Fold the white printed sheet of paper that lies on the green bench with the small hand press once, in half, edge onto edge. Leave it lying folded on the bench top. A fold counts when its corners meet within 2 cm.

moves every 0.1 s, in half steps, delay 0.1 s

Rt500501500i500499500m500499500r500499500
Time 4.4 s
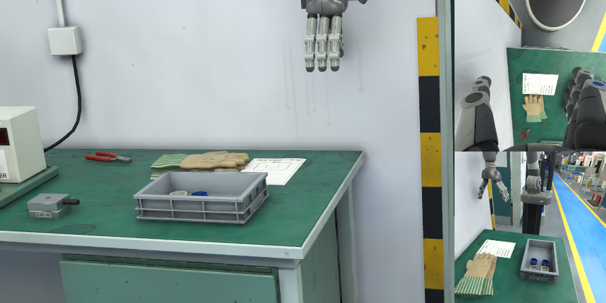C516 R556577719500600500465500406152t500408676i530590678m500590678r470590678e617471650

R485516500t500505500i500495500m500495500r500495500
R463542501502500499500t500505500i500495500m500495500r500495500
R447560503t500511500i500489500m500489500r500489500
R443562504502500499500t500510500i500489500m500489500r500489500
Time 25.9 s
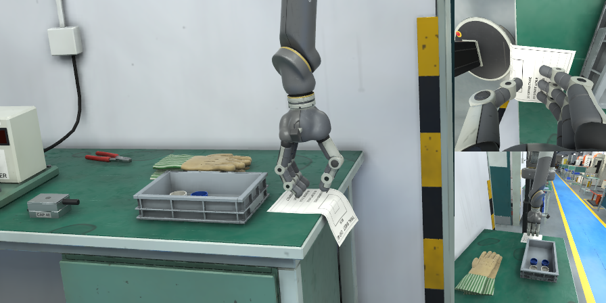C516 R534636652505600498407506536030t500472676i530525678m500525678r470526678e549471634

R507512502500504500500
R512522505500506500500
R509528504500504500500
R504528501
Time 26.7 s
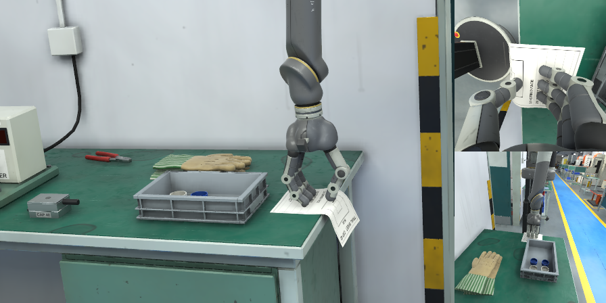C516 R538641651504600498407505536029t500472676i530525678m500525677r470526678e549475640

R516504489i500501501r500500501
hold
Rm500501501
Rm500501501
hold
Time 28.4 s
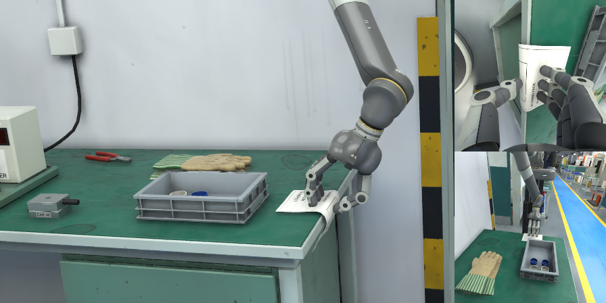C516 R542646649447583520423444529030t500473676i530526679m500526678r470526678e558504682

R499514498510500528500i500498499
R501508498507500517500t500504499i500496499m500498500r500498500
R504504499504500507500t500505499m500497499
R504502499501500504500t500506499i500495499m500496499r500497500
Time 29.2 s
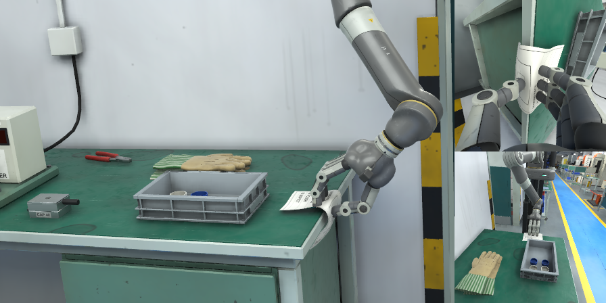C516 R543647648434571524434430525019t500480674i530522678m500522677r470522677e561520686

R502498501t500505499i500495499m500496499r500495499
R502498501t500505499m500496499
R502498499t500505499i500496499r500496499
R504498499t500505499m500497500r500496500
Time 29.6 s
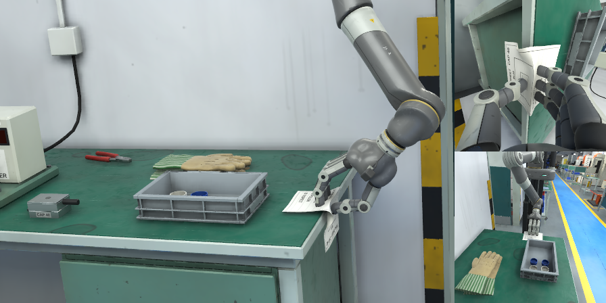C516 R544646648434571525434429525012t500484673i530518677m500518677r470519677e561520686

R506496498i500496500m500497500r500496500
R508494498i500497500
R507490496t500503499i500497499m500497499r500496499
R509488495t500503499i500497499
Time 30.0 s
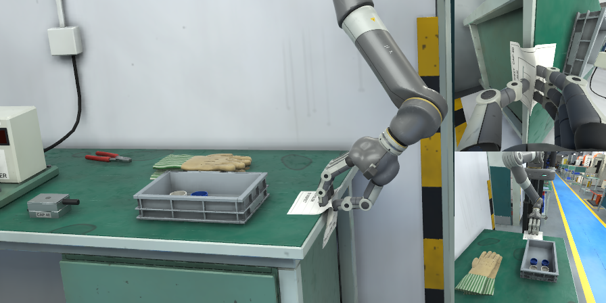C516 R546644648434571525434429525005t500487672i530514677m500515676r470515677e562519686

R511486495m500498500
R515482494t500502500i500498500r500498500
R517478495t500502500m500498500
R519478494i500499500r500498500
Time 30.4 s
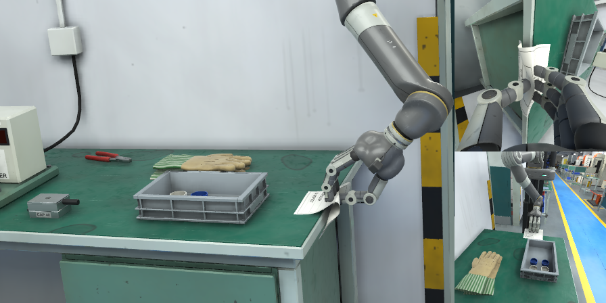C516 R549641646434571524434430525001t500489672i530512676m500514676r470513676e563518688

R515482494t500502500i500498500m500498500
R507490496r500498500
Rm500498500
Rt500503500i500498500m500497500r500498500
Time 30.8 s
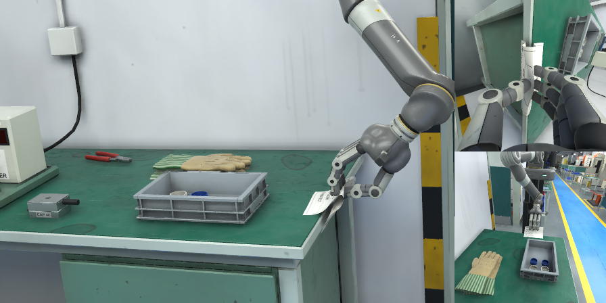C516 R551638646434571525434429525000t500490673i530511676m500513677r470512677e563518689

Rt500503499i500498500
Rt500504499r500498500
Ri500498500m500496499
hold
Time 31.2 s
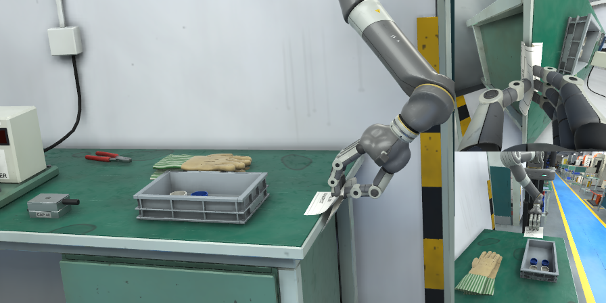C516 R551638646434571525434429525000t500490673i530509676m500513677r470510677e563518689

R498502501
R492508502t500501500i500501500m500498499r500501500
R489514505t500494502i500506501m500502500r500506501
R489516505t500491503i500508502m500504501r500507502
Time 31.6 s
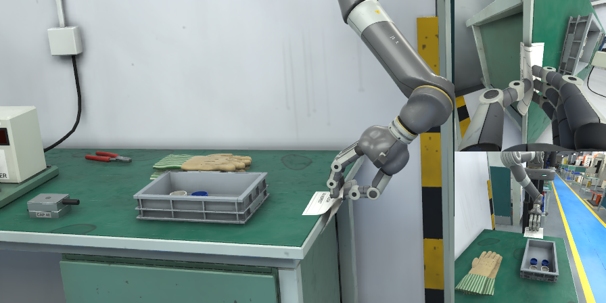C516 R549640646434571525434429525001t500489674i530510677m500513677r470511677e563518688

R490514503t500488502i500509501m500507500r500508501
R489514505m500505501
R487514506t500493500i500506500m500505500r500506500
R487516504t500496500
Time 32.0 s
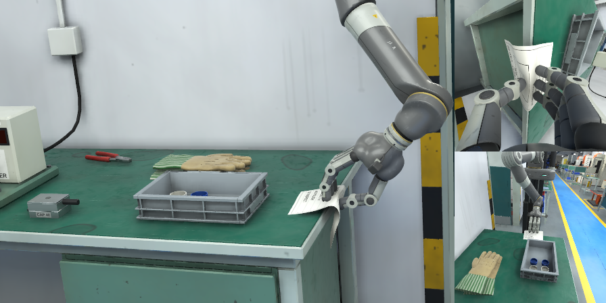C516 R547643647434571525434429525018t500478676i530519678m500519678r470519678e562519687

R487514504t500495500i500506500m500505500r500505500
R489512505r500504500
R489512505t500496500i500504500m500504500r500504500
R485510506499500496500
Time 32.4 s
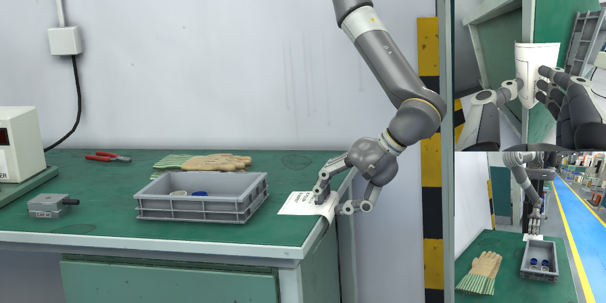C516 R544646648434571525434429525027t500474676i530524678m500524678r470524678e561520686

R483506507496500487500
R485500506491500478500
R487496506489500468500e486406479
R489496505487500464500
